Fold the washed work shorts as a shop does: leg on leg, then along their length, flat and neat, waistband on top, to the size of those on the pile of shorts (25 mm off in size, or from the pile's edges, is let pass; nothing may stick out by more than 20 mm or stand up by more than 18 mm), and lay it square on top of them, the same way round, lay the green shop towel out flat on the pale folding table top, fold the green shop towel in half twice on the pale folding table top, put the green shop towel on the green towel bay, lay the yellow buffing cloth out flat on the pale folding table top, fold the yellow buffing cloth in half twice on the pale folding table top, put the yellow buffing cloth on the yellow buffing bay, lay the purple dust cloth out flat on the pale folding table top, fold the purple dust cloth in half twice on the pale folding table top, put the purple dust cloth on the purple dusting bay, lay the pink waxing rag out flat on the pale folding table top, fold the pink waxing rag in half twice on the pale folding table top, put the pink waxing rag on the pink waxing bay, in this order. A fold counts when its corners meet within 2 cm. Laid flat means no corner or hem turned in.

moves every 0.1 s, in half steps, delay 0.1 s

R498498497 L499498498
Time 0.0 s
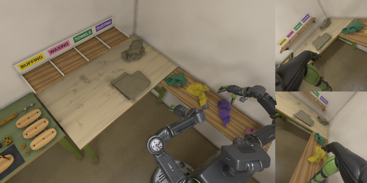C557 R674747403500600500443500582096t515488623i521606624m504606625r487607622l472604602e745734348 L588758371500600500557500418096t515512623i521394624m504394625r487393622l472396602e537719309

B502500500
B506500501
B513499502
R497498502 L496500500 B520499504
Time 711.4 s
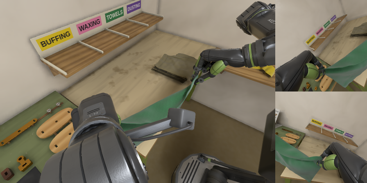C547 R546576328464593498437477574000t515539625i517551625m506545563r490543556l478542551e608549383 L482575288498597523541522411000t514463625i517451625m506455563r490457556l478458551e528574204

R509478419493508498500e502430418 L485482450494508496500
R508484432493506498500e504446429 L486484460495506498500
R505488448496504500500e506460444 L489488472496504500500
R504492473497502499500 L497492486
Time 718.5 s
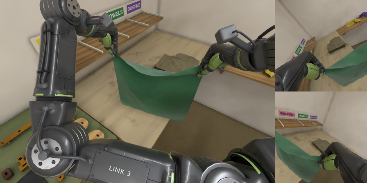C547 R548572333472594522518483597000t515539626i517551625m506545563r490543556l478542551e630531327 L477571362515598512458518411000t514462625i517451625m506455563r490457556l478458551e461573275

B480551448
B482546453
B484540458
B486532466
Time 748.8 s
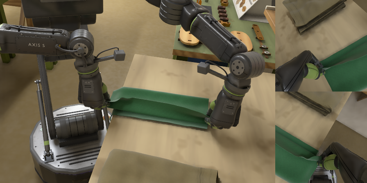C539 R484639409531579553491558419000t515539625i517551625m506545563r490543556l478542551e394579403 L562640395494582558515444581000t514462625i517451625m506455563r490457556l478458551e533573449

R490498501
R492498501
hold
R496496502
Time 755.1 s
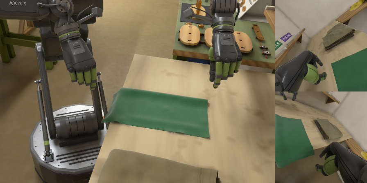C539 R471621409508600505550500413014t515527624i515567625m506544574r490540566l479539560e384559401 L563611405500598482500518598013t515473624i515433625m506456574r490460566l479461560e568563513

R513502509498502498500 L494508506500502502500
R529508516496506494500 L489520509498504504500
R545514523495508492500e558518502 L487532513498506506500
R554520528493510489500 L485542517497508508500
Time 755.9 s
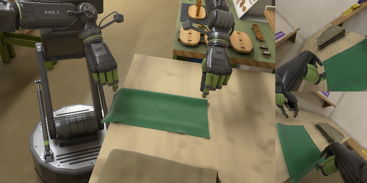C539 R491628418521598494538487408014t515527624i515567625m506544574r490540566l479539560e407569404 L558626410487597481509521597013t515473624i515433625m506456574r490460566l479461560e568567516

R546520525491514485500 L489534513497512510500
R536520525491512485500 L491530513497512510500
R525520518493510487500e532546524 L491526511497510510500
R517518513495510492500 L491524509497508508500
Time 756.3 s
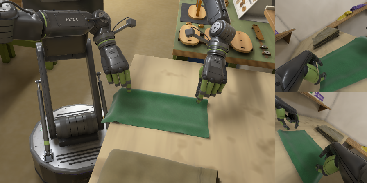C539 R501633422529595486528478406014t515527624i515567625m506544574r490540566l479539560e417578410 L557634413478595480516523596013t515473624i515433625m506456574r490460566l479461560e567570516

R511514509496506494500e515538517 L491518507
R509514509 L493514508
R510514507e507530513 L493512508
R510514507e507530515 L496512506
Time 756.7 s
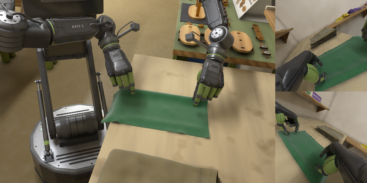C539 R503636423531594484524476406014t515527624i515567625m506544574r490540566l479539560e419583412 L556637414476595480517524595013t515473624i515433625m506456574r490460566l479461560e567572516

R508514507e505528514 L496512504
R506514506e503526512 L496508504
R504512504e501524510 L496504504
R502508502e499522510 L498502506
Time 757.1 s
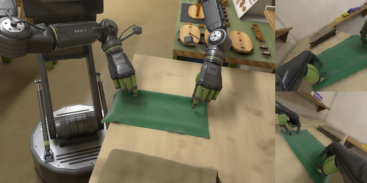C539 R505640424531594484524476406014t515527624i515567625m506544574r490540566l479539560e420590415 L555640415476595480517524595013t515473624i515433625m506456574r490460566l479461560e567573516

R500504502e497520508
hold
Re498512504
hold
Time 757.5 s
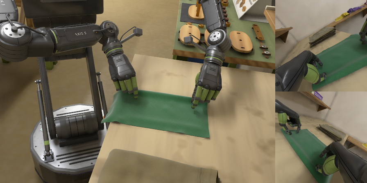C539 R506641425531594484524476406014t515527624i515567625m506544574r490540566l479539560e419593416 L555641415476595480517524595013t515473624i515433625m506456574r490460566l479461560e567573517

R496500502
hold
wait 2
R498496504 L498498504
Re499514508
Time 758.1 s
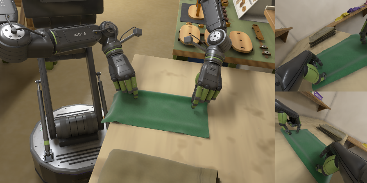C539 R505641425531594484524476406014t515527624i515567625m506544574r490540566l479539560e419594416 L555641415476595480517524595013t515473624i515433625m506456574r490460566l479461560e567573517

R499498508 L497498508
R499498508e501520512 L499498510
R499498510 L499498510
R499498510e503520512 L501496510
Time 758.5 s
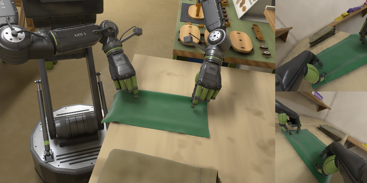C539 R506641426531594484524476406013t515527624i515567625m506544574r490540566l479539560e418598418 L556641417476595480517524595013t515473624i515433625m506456574r490460566l479461560e567573518

R501496512e503520514 L501496512
R501496512e503518514 L499496512
R499496510e503516514 L499496510
R497498508e501518512 L499496510
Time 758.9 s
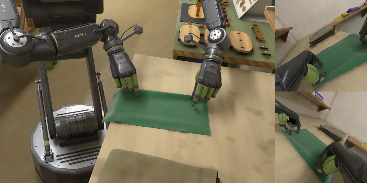C539 R506640428531594484525476406013t515527624i515567625m506544574r490540566l479539560e418601420 L556641419476595480517524595013t515473624i515433625m506456574r490460566l479461560e567572520

R499498510 L499496510
R501496510e505516514 L497498508
R501498508 L500498506
R500500506e501516514 L500498506
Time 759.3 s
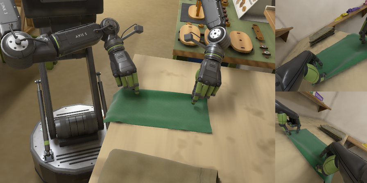C539 R507640430531594484525476406013t515527624i515567625m506544574r490540566l479539560e419604423 L556641421476595480517524595013t515473624i515433625m506456574r490460566l479461560e567571521

hold
hold
hold
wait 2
R498490500e502506504
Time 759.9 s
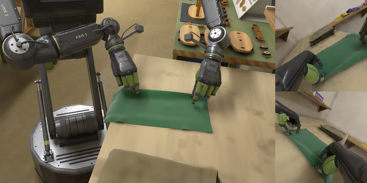C539 R507641430531594484524476406013t515527624i515567625m506544574r490540566l479539560e418606424 L557641421476595480517524595013t515473624i515433625m506456574r490460566l479461560e567571521

R498482500
R496480500e502508506
R496478498
R493484491e496504502
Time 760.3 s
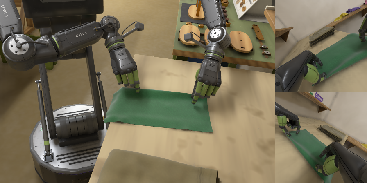C539 R507637430531594484525476406013t515527624i515567625m506544574r490540566l479539560e418608425 L557641421476595480517524595013t515473624i515433625m506456574r490460566l479461560e567571521

R489490485
R482498475
R476502466
R482502475
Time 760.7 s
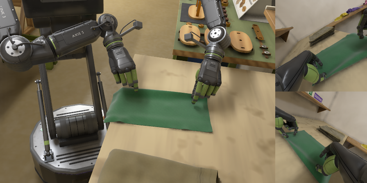C539 R505636427531594484524476406013t515527624i515567625m506544574r490540566l479539560e415608423 L557641421476595480517524595013t515473624i515433625m506456574r490460566l479461560e567571521

R493504491
R498506500
R498510502
R498510500
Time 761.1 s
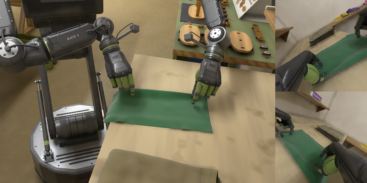C539 R503637423531594484525476406013t515527624i515567625m506544574r490540566l479539560e412608422 L557641421476595480517524595013t515473624i515433625m506456574r490460566l479461560e567571521

R498508500
R498506500
R498506502
hold
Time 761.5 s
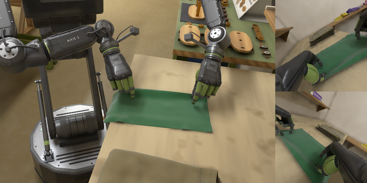C539 R503640423531594484524476406013t515527624i515567625m506544574r490540566l479539560e412609423 L557641421476595480517524595013t515473624i515433625m506456574r490460566l479461560e567571521

R498500502
hold
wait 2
R498500502
hold
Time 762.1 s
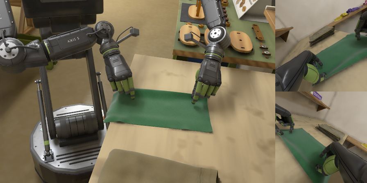C539 R503640423531594484524476406013t515527624i515567625m506544574r490540566l479539560e411609423 L557641421476595480517524595013t515473624i515433625m506456574r490460566l479461560e567571521

R498502502
R498500504
R498500506
R500498506
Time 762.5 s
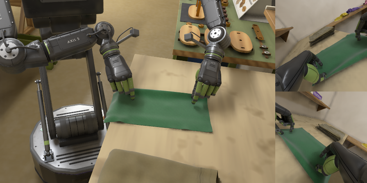C539 R503641424531594484524476406013t515527624i515567625m506544574r490540566l479539560e411610423 L557641421476595480517524595013t515473624i515433625m506456574r490460566l479461560e567571521

R499498508
R499498510
R497498512
R499498512
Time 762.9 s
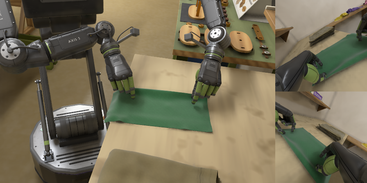C539 R503641425531594484525476406013t515527624i515567625m506544574r490540566l479539560e412610424 L557641421476595480517524595013t515473624i515433625m506456574r490460566l479461560e567571521

R501498512
R501498512
R499498512e510496501
R499498510
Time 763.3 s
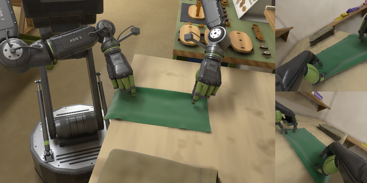C539 R504641428531594484524476406013t515527624i515567625m506544574r490540566l479539560e413611425 L557641421476595480517524595013t515473624i515433625m506456574r490460566l479461560e567571521

R500498506t499500500
hold
R498498502
Rt500499500
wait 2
R498492502t500492500i500506500
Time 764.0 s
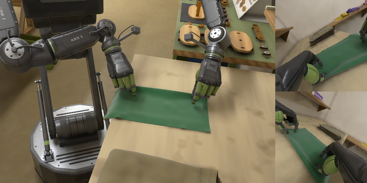C539 R504641429531594484524476406013t515527624i515567625m506544574r490540566l479539560e414610425 L557641421476595480517524595013t515473624i515433625m506456574r490460566l479461560e567571521

R498484504t500487500i500509500
R498476504t500490500
R498472502498498502500t500496500
R496474500494490502500
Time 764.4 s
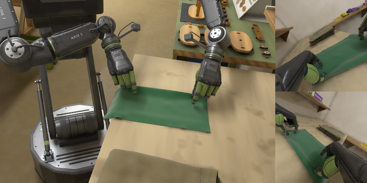C539 R504638429531594484525476406028t515516624i515575625m506544575r490540566l479539560e415610425 L557641421476595480517524595013t515473624i515433625m506456574r490460566l479461560e567571521

R490478497490482499500
R481480491488478497500t500501500
R473482486486476497500
R469484480484474499500e448474462
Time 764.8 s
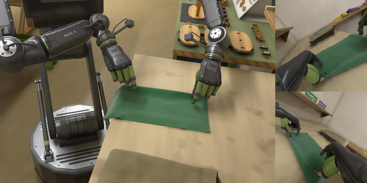C539 R502633428534592481537469412028t515517624i515576625m506544575r490540566l479539560e411607420 L557641421476595480517524595013t515473624i515433625m506456574r490460566l479461560e567571521

R465486478484474499500
R461486477486474499500
R459488479486474499500
R459490479486474499500e432468473
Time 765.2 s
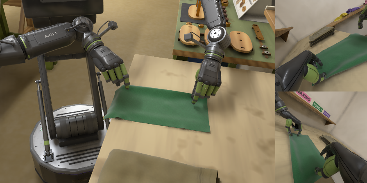C539 R493630422539589477554458427027t515517624i515576625m506544575r490540566l479539560e394600411 L557641421476595480517524595013t515473624i515433625m506456574r490460566l479461560e567571521

R461494479486476497500
R465496478486476495500
R465500478485476491500
R463504477485478489500
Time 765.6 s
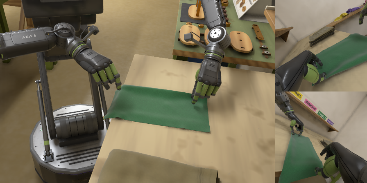C539 R486630417546585475564449443027t515517624i515576625m506544575r490540566l479539560e379595408 L557641421476595480517524595013t515473624i515433625m506456574r490460566l479461560e567571521

R461510477485478487500e425492507
R463512477485478487500
R467516478485478487500
R471520482483478487500
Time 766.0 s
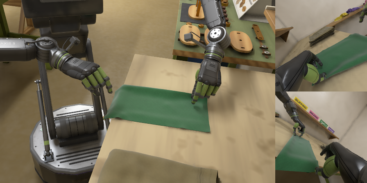C539 R480632413556579474567438459027t515517624i515576625m506544575r490540566l479539560e367594410 L557641421476595480517524595013t515473624i515433625m506456574r490460566l479461560e567571521

R475522486485478487500
R484526493487480487500
R494528498491484487500e480538533
R502532500495488490500
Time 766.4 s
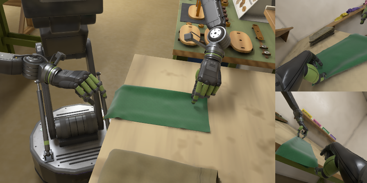C539 R476637410567570476566429476027t515517624i515576625m506544575r490540566l479539560e356599416 L557641421476595480517524595013t515473624i515433625m506456574r490460566l479461560e567571521

R506532500497490490500
R508528503497492492500
R506522502496494494500
R504512500498496496500
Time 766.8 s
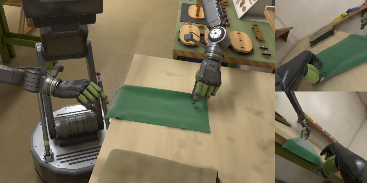C539 R478644410573565479563424483027t515517624i515576625m506544575r490540566l479539560e356609424 L557641421476595480517524595013t515473624i515433625m506456574r490460566l479461560e567571521

hold
hold
R498496502
hold
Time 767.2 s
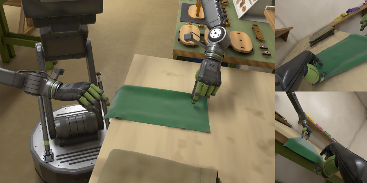C539 R479645410574564480562424483027t515517624i515576625m506544575r490540566l479539560e356610424 L557641421476595480517524595013t515473624i515433625m506456574r490460566l479461560e567571521

hold
R504500500 L498492500
R510504499 L498486500
R514506499 L498478500
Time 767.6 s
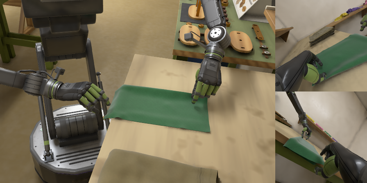C539 R480645410574564480562424484027t515517624i515576625m506544575r490540566l479539560e356610424 L557640421476595480517524595013t515473624i515433625m506456574r490460566l479461560e567571521

R518506499 L498476498
R518504499 L498478498
R516502499 L494482500
R512500499 L478488501500498498500
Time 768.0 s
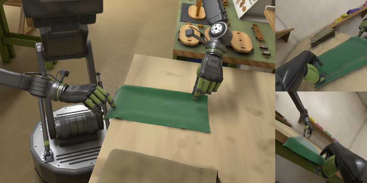C539 R484647410574564480562424484027t515517624i515576625m506544575r490540566l479539560e360612424 L557636420476595480517524595013t515473624i515433625m506456574r490460566l479461560e567570522

R508500499 L460492503500494494500
R504498498500500498500 L444494504500494494500
R504496498 L429494507498494494500
R504496498 L425494507e502488500
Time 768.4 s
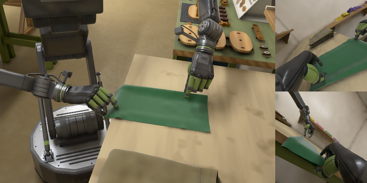C539 R486647409574564480562423483027t515517624i515576625m506544575r490540566l479539560e363613424 L548635421480596480515523596013t515473624i515433625m506456574r490460566l479461560e567568524

R504498498 L427496505498496496500
R504498498 L430498503500496496500
R504498500 L425500507500496496500
R506496500 L417496508498494494500
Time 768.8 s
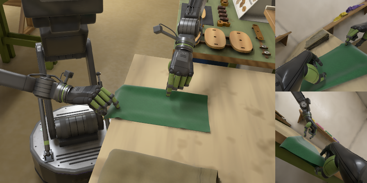C539 R487647409574564480562423483027t515517624i515576625m506544575r490540566l479539560e364613423 L532635422483596479513524596013t515473624i515433625m506456574r490460566l479461560e567567523

R506496500 L415496506498494494500
R504496500 L428496503498494496500
R504496500 L444498504498494496500
R504496502 L456502505
